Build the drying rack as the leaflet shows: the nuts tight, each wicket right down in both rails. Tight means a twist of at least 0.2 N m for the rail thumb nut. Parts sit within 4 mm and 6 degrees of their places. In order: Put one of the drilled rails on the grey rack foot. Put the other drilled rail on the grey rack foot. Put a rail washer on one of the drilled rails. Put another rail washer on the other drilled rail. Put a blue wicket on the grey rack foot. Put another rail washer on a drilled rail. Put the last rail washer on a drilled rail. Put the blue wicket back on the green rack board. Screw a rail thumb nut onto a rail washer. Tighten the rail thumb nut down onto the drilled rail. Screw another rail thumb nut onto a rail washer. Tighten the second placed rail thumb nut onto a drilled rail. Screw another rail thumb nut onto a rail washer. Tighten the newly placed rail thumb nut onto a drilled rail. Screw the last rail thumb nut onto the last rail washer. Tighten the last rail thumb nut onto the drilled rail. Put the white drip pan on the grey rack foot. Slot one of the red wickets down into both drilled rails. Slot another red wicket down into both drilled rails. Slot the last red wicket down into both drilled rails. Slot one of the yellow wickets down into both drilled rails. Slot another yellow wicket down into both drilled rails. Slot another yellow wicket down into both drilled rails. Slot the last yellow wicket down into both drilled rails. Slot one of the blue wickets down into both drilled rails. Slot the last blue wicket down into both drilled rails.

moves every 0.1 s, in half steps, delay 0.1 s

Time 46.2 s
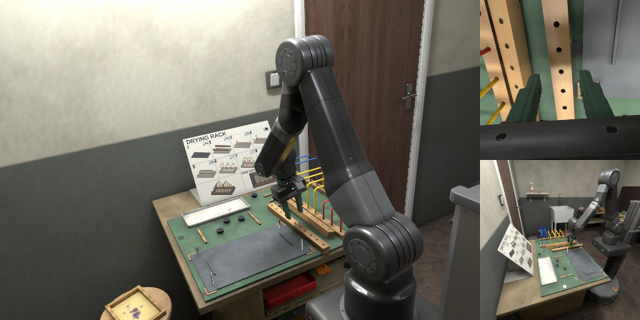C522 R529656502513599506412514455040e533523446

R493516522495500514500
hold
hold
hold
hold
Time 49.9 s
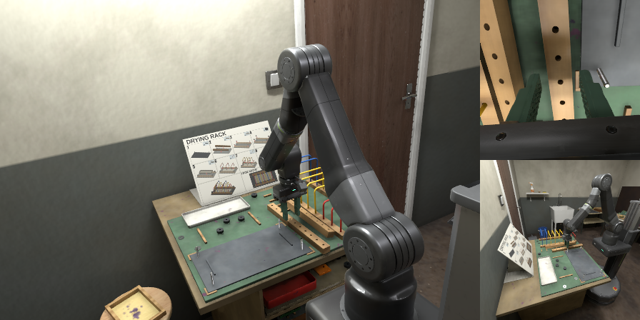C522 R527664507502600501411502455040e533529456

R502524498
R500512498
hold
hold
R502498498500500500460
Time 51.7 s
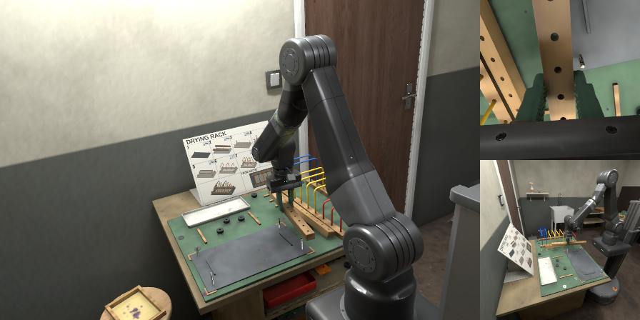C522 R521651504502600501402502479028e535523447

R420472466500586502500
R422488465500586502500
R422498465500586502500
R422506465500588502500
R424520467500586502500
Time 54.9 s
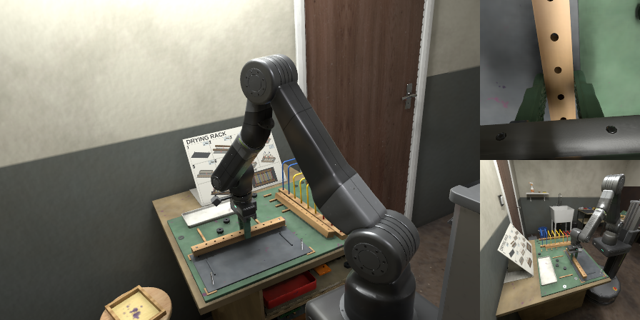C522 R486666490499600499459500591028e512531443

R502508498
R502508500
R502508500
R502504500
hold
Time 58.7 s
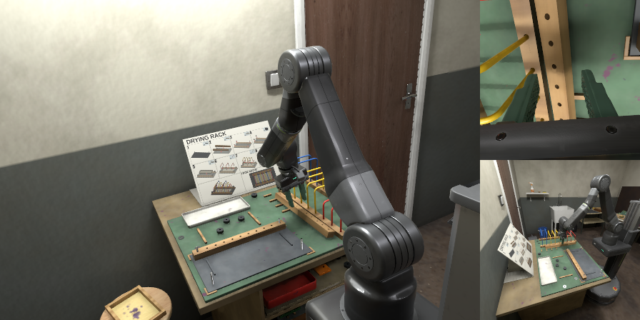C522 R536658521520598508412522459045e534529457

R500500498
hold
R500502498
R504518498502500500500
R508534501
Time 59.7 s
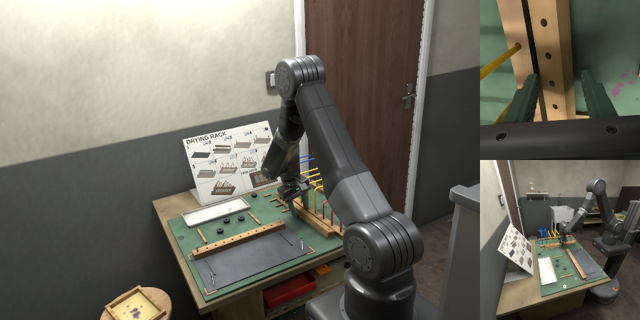C522 R538667521521597510412523458045e532535463

R498506498
R498504498
hold
R500500498
R500500498500500500460
R500500498500500500460
R500500498500500502460
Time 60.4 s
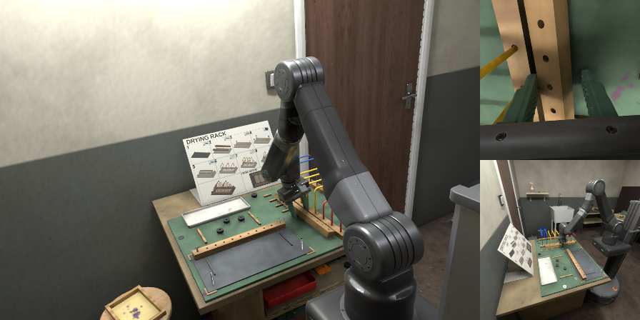C522 R538669521521597510412523458045e532536464

hold
hold
R498500498500500500490
R498500498500498500490
R500500498500498500490
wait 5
R500484498
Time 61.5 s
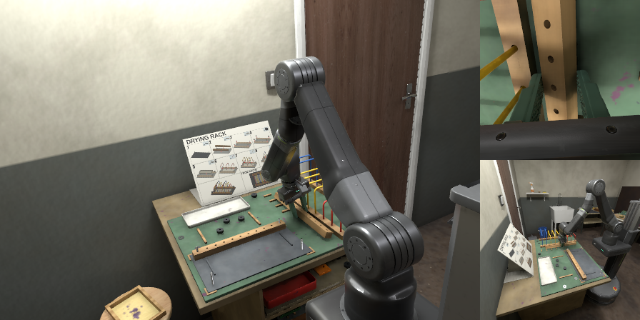C522 R538669521520597510412522458035e532536464

R500468498
R498462498
R498466498
R500480498
hold
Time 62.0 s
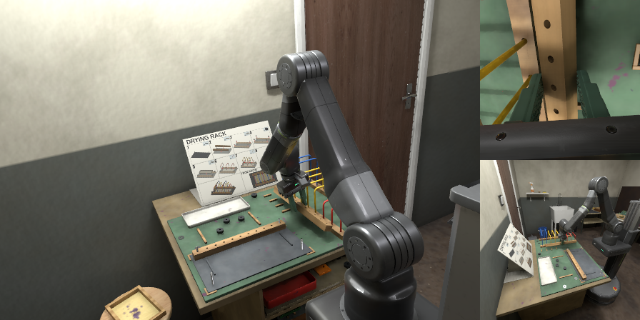C522 R537662521520597510412522458035e534532460

R500498500
hold
R500494496502502500500
R495478488502508498500
R484462473502518496500
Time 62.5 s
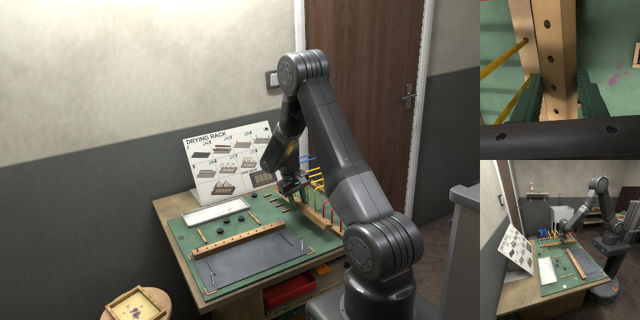C522 R537662521520597510412523458035e534531459

R464464439503540490500
R448474408501562484500
R439484394499572482500
R437490391499574482500
R435492389495574482500
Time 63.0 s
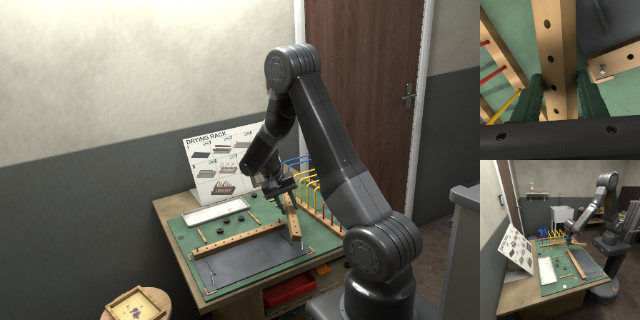C522 R527654503533594500406533500035e526526448

R432494387493576483500
R430494387491576485500
R430494387487574487500
R429496389485574489500
R433502395485570491500
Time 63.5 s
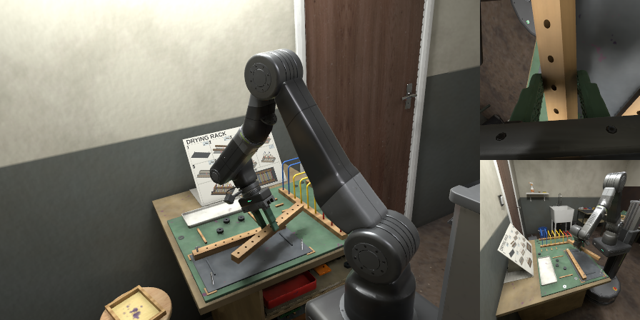C522 R508652472537587469434549558035e515528441

R451514422488550495500
R471522456492530497500
R487518481496516500500
R496508496
hold
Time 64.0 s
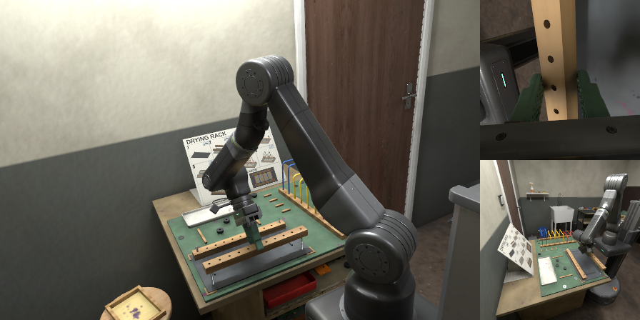C522 R496656455524582448465557574035e510530440

hold
R502500498
R502502498
R504506500
R504508500498500500500
R504506500
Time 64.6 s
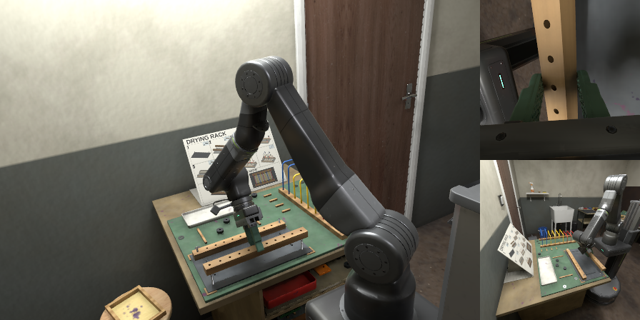C522 R496658455524582448465557574035e509531441

R502504500
R502504498
R502506498
R502508500
R502510500
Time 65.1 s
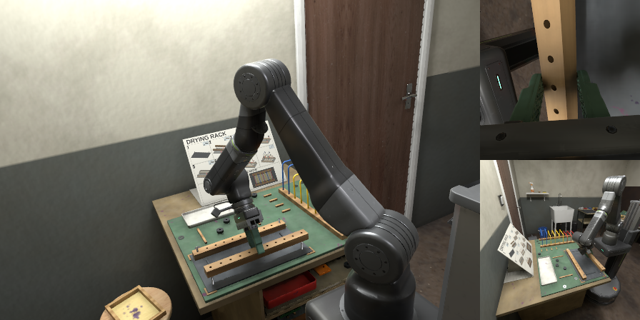C522 R497660455524582448465558574035e508533442

R502510500
R502508500500498502500
R502506498
R502508498
R502508500
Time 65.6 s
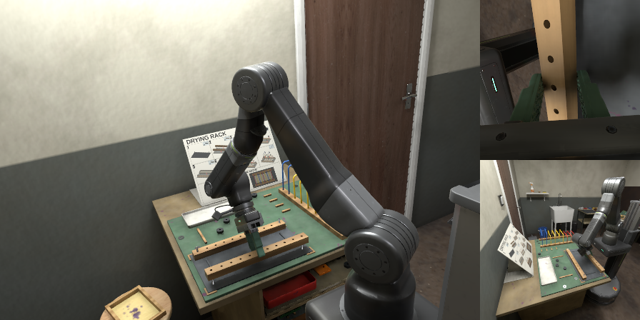C522 R497663455524582447464558573035e507534444

R502508500
R502510500
R502510498
R502508498
hold
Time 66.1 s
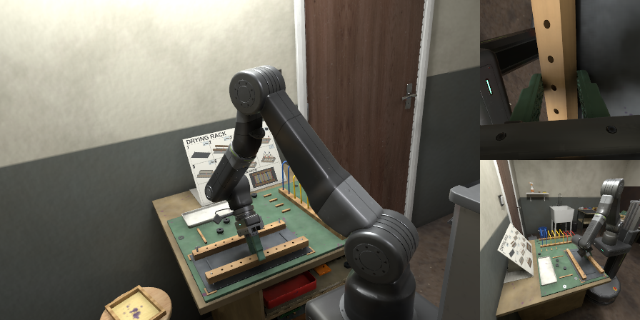C522 R497666455524582448464558573035e505536445

hold
hold
R502498500506500502509
R502500500512500505500
R502502500518500507500
R502504500521500509500
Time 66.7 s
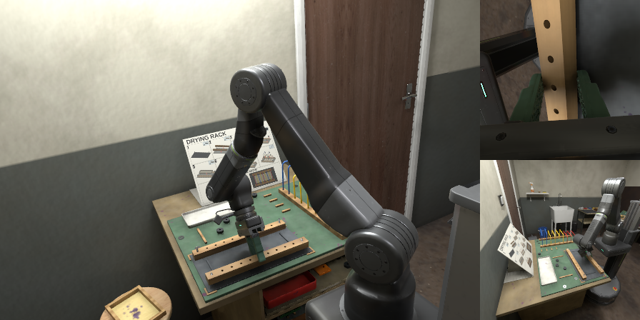C522 R497667455522585453463552577035e506535444

R500504502525500514500
R500504502529498516500
R500504502529498516500
R502504500529500514497
R502506500529502512500
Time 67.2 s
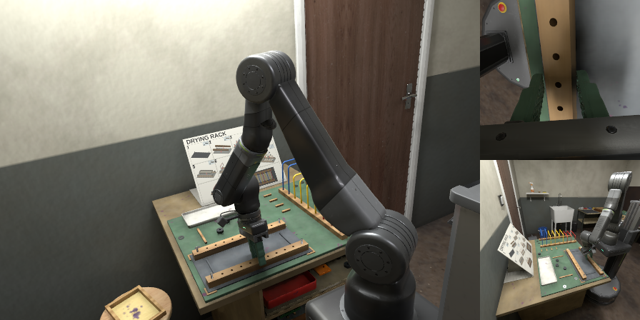C522 R496668456510596476458526587034e510528435

R502498498492500497500
R502494498478498493497
hold
hold
R500500500500500500496
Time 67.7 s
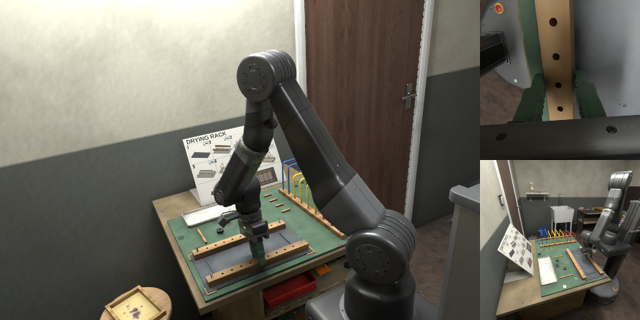C522 R496668456510596475458527587031e511527435

R500500500500500500515
R500500500500500500511
hold
hold
hold
hold
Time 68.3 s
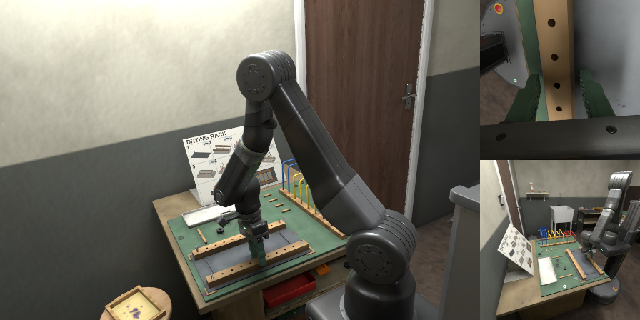C522 R496668456510596475458527587042e510528435

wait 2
R502472504502496500500
R495442512502488502500
R477418520506466504500
R454410531510442505500
R425430543510426507500
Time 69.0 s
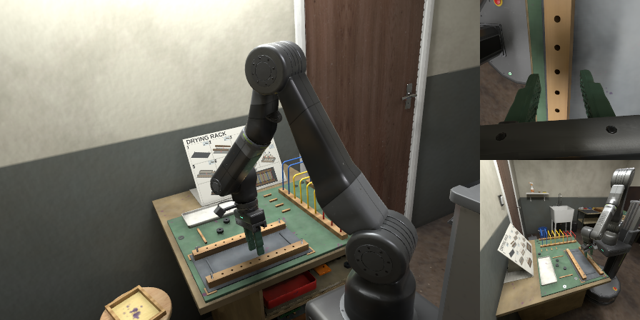C522 R494657459512597478447525581042e516522429

R404460556509420509488
R392484561507420511500
R388498560505422512500
R388512558505420514500
R392528557503420514500
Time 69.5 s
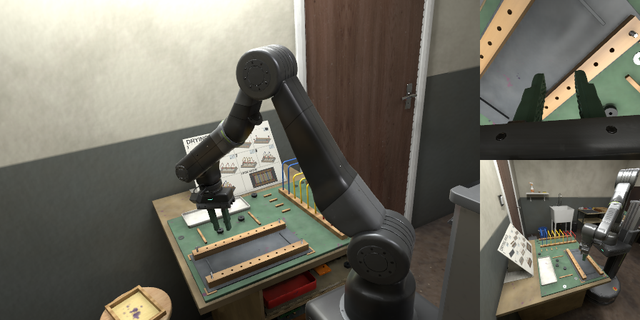C522 R467647473512599496404513525030e509525428

R411558546501424514500
R432580533499430514500
R463578519497452510500
R487562507500474506500
R500534502
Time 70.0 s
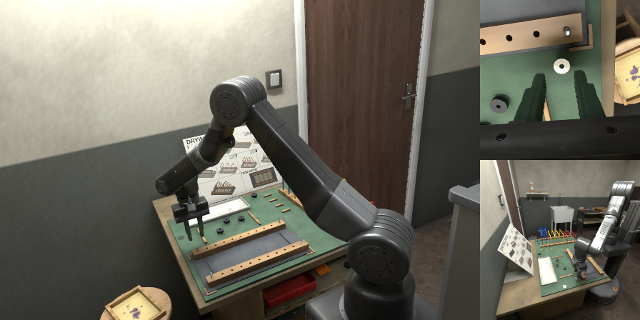C522 R445662484502600500408502461030e494541436

R504510500500498502500
R504500500
hold
hold
R502502498
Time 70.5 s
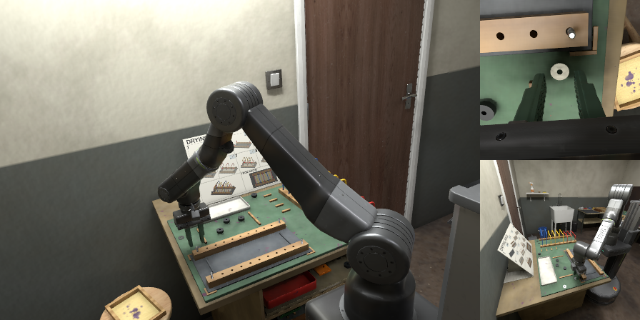C522 R445667484501600500410501457030e492543438

R502506498
R502510498
R504508498
R504508500
R502508500
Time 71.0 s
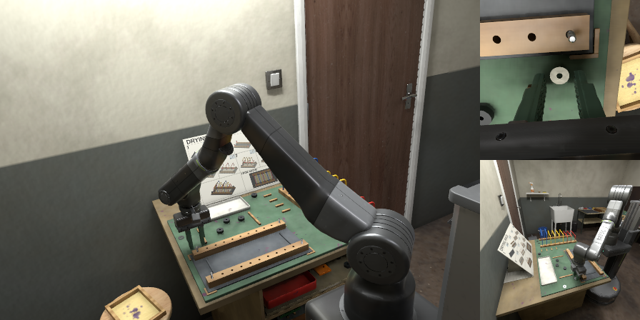C522 R445669484501600500410501457030e491544438

R502508500
R502506498
R502506498
R502508498
R502508500
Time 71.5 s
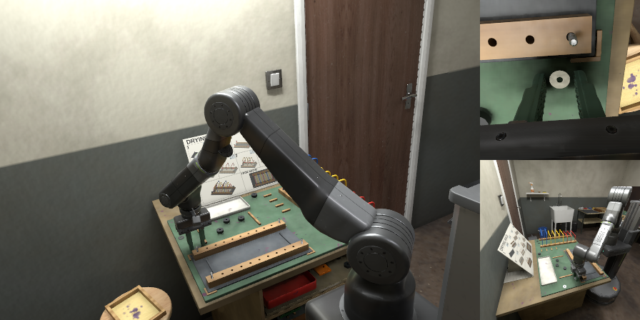C522 R445671484501600500410501457030e490545439

R502506500
R502498500
hold
hold
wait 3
R502498498500500500497
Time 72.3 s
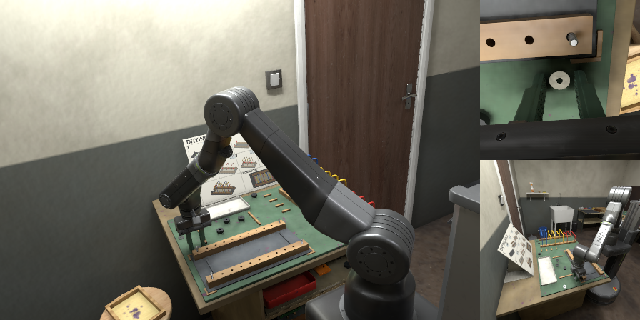C522 R445672484501600500410501457030e490546439

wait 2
R502498500
hold
R502498500500500502497
hold
R502498498500500500497
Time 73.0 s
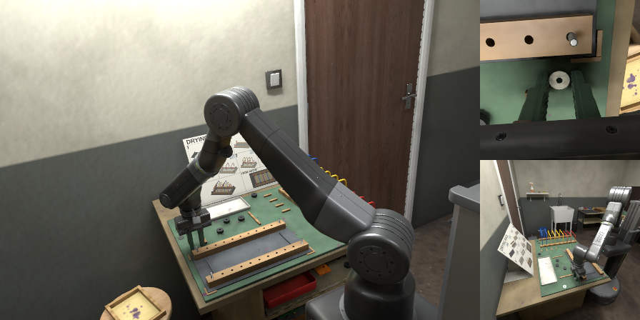C522 R444672484500600500410500457024e490546439

hold
R502498498500500500497
R502498500
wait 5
R504498500
hold
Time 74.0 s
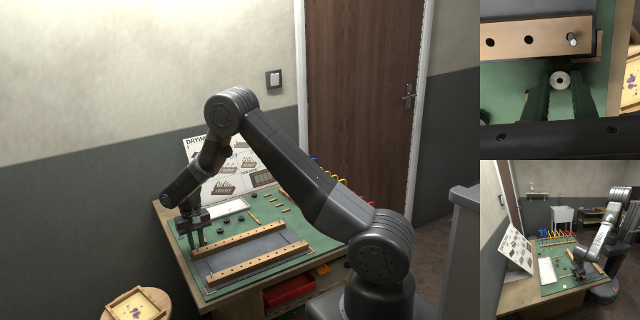C522 R444672484500600500410500457021e490546439

hold
hold
R502472494500500500490
R505444486500498500490
R511428459500496500490
R514430435500496500500
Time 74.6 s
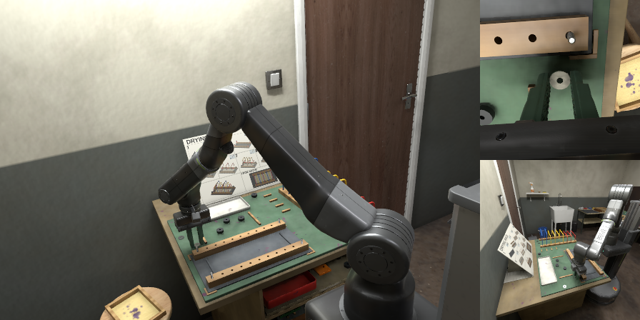C522 R445666483500600500410500456021e493542437

R512462441500496500500
R508500464500496500500
R503512484
R502504496
R504500498
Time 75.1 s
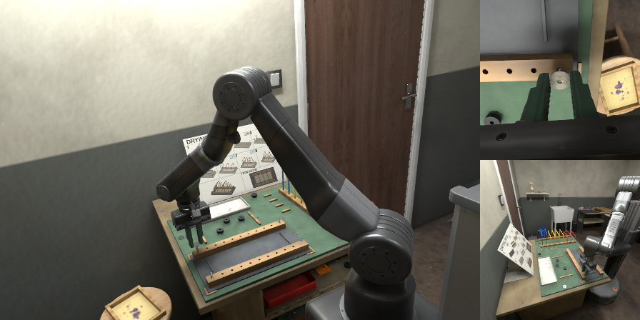C522 R447659471500600500412501453021e497534429

hold
hold
R502498500
hold
R502502500
R500506500
